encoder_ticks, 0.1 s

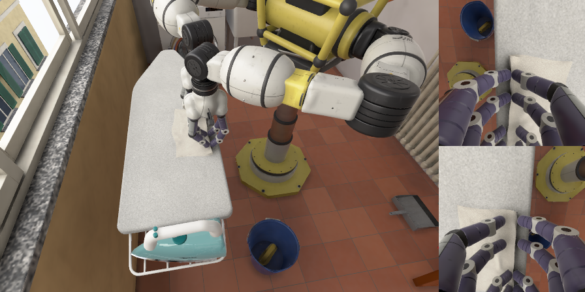R joints 103 21 -96 104 101 -86 -70, 600 -45 912, 0 -1 -100, -88 47 0, 24, tips 29 -25 234, 29 25 234, -29 25 234, -29 -25 234. L joints 102 24 -97 96 -79 87 43, 677 100 909, -1 0 -100, 89 -46 -1, 0, tips 29 11 235, 29 -13 236, -29 -13 236, -29 12 236. Torso joints 555. Camera 1046 645 1632, -40 -51 -76, -79 62 0
3218,2285,955,3230,3200,1067,1250,24,29,-25,234,29,25,234,-29,25,234,-29,-25,234,3207,2325,943,3143,1146,3037,2540,0,29,11,235,29,-13,236,-29,-13,236,-29,12,236,555

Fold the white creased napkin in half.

3232,2287,971,3227,3218,1048,1247,24,29,-25,234,29,25,234,-29,26,234,-29,-26,234,3207,2325,943,3143,1146,3038,2540,0,29,2,232,29,-2,231,-29,-2,231,-29,1,231,555
